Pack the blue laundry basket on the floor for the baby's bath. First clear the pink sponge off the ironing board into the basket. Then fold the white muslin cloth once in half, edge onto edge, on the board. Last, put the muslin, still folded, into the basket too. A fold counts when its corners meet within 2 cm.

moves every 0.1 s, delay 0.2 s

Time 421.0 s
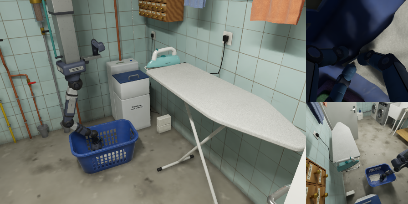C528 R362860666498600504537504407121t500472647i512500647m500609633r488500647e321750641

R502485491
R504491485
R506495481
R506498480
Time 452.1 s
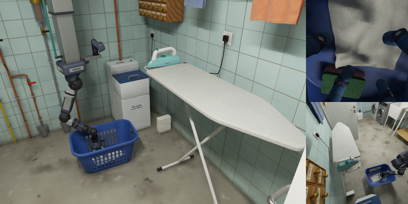C528 R366849655500600500487500401100t500442647i558500647m500558647r484500647e310747654

R514507489500519500500
R514506489500518500500
R509504491499511500500
R503501496499504500500
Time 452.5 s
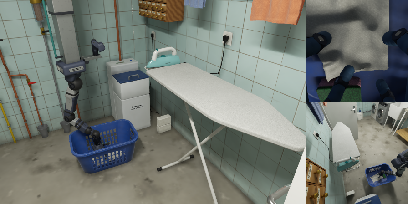C528 R373852649500600500460500409100t500442647i558500647m500558647r484500647e318750661

hold
R498500501
Rt500489500
Rt500490501
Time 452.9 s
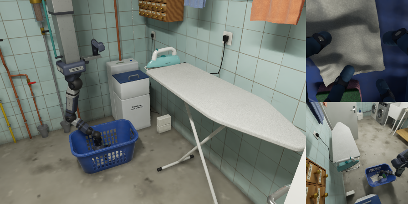C528 R374852648500600500453500411100t500442647i558500647m500558647r484500647e321751661

R500500500t500491501
Rt500492500
Rt500492500
Rt500492500
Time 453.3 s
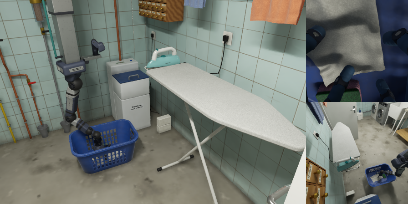C528 R374852648500600500454500411111t500431648i558500647m500558647r484500647e320751661

Rt500492499
Rt500492499
hold
hold
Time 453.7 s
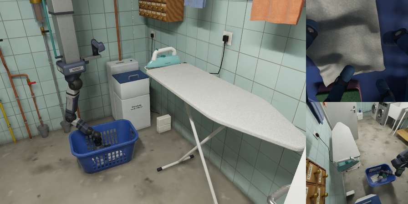C528 R374852648500600500454500411122t500420647i558500647m500558647r484500647e321751661

hold
R498500499500493500500
R496500497500486500500
R494501496499483500500
R494501496498482500500
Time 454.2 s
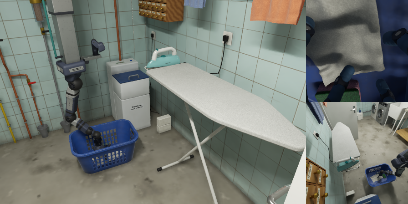C528 R374852647500600500457500410126t500416647i558500647m500558647r484500647e320751661

R495500496499482499500
R496500495499483499500
R495500496499483500500
R495500496498482500500
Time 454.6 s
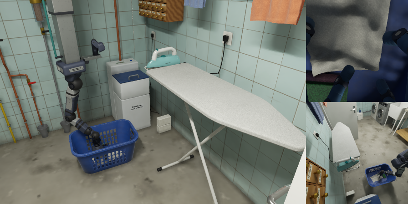C528 R371852645501600498485499401126t500416647i558500647m500558647r484500647e319750664

R495500496498482500500
R494501496498483500500
R495500496499483500500
R495500496499483500500
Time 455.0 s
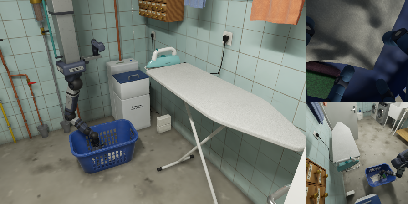C528 R369852644502600497508496400126t500416647i558500647m500558647r484500647e318750665

R495500496498483500500
R495501496498482501500
R494501495498482501500
R495500496498484500500
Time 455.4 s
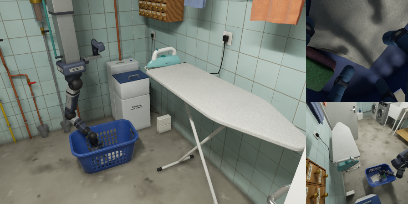C528 R367853642503600495533494406126t500416647i558500647m500558647r484500647e317749668

R497500498499490500500
hold
hold
hold
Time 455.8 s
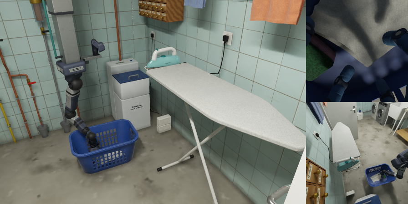C528 R365853641503600494553493416126t500416647i558500647m500558647r484500647e317749671

R500503500
R500506499
R501508499
R502508499
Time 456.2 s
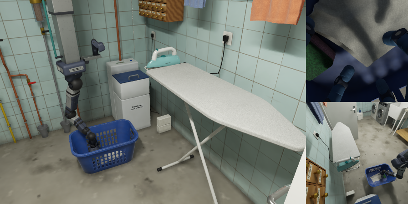C528 R365853641503600494553493416126t500416647i558500647m500558647r484500647e318749670

R501508499
R501508499
R501508499
R501507499
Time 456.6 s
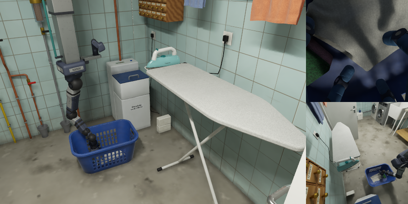C528 R366857640503600494553493416126t500416647i558500647m500558647r484500647e321750669

R500504499
hold
hold
R501501500
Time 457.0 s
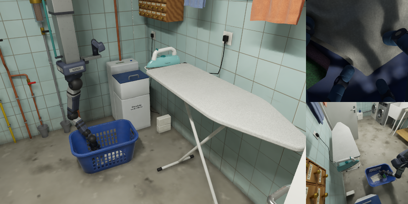C528 R366859640503600494553493416127t500415646i558500647m500558647r484500647e323751669

R502501501
R502500501
hold
hold
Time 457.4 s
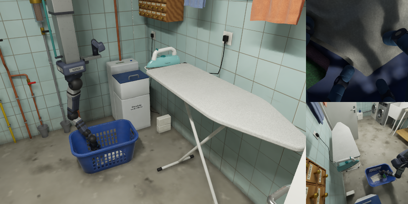C528 R366860640503600494553493416127t500415646i558500647m500558647r484500647e323751668

hold
R500494500
R500487500
R499484501
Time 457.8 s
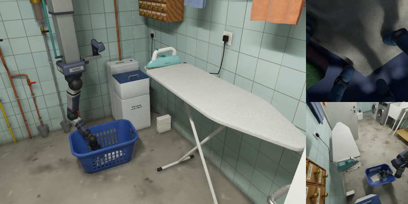C528 R367858640503600494553493416126t500416647i558500647m500558647r484500647e322751668

R499484503500501500500
R497486510501505500500
R495488518502510501500
R493490523503514501500
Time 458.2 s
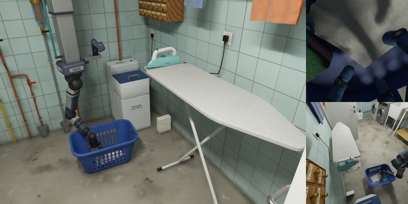C528 R366852642503600494550493414126t500416647i558500647m500558647r484500647e316748668

R493491526503516501500
R494490528504517501500
R494491526504516501500
R496494517503511500500
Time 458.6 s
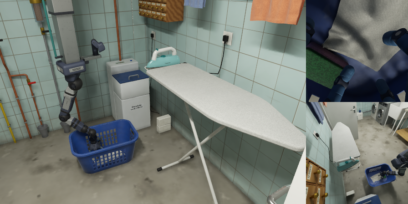C528 R363847653501600498530498405126t500416647i558500647m500558647r484500647e308746653

R498498507501504500500
hold
hold
R505503497501508500500
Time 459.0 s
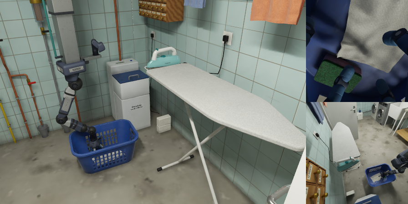C528 R362846657500600499521499402126t500416647i558500647m500558647r484500647e308745646

R509505493500515500500
R512506493500519500500
R512506491500519500500
R511506490500519500500
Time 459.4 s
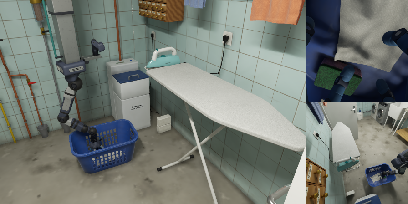C528 R365848655500600500503500400126t500416647i558500647m500558647r484500647e310747654

R511505491500519500500
R511505491500518500500
R511506491499518500500
R511506491499519500500
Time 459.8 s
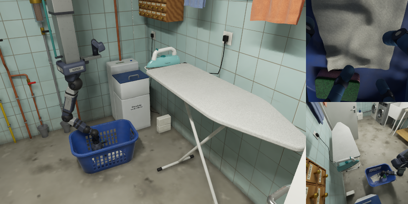C528 R369850651500600500479500402126t500416647i558500647m500558647r484500647e314749659

R510505491500518500500
R506503495500511500500
hold
hold
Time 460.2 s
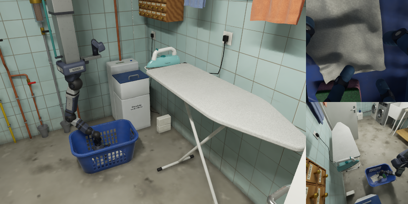C528 R374852648500600500453500412126t500416647i558500647m500558647r484500647e321751661

hold
R512489512500495497500t500511501i503500500m500503499r482500502
R524477524500490494500t500519500i506500500m500506500r452500500
R527472529500488492500t500514499i509500500m500509500r452500499
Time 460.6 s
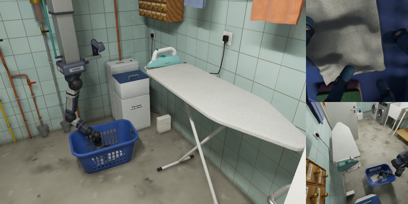C528 R374852648501600500454500411126t500416647i558500647m500558647r483500647e320751661

R527472529501488492500
R528472530503488492500i505500500
R529472530503488492500t500499500r494500499
R529472529503488492500
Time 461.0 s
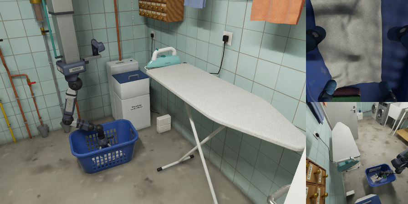C528 R386840660512599501470504405118t500433646i566500647m500567647r436500647e318750650

R528473528503488492500
R527473529503489492500
R526474528502489493500
R516484517501493496500
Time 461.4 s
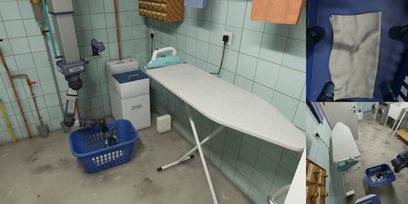C528 R400826674524597509490511401119t500432646i568500647m500567647r432500647e324752645

R506494506
hold
hold
hold
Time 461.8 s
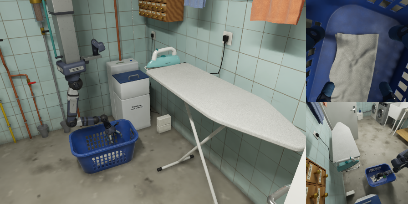C528 R404822679527596511497512401119t500432646i568500647m500567647r432500647e327753645

R500498500
R500493500e498492500
R499488500e499485500
R500483500e499480500
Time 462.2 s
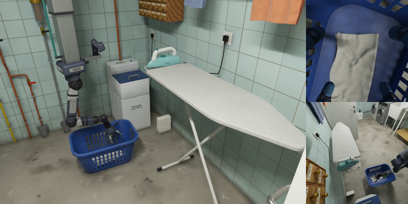C528 R404821679527596511497512401119t500432646i568500647m500567647r432500647e327752645

R500478500e499479500
R500474500e498478500
R500474500e498478500
R500477500e499478500
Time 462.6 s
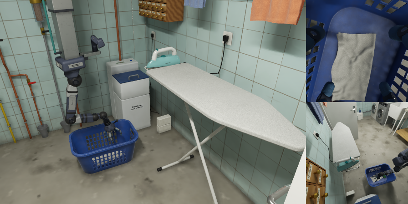C528 R404811679527596511497513401119t500432646i568500647m500567647r432500647e327743645

R500477500e499478500
R500477500e499478500
R500478500e499478500
R500480500e499478500
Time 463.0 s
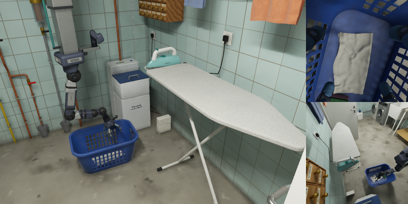C528 R404802679527596511497513401119t500432646i568500647m500567647r432500647e326736645

R500479500e499478500
R500478500e499478500
R500478500e499478500
R500478500e499478500
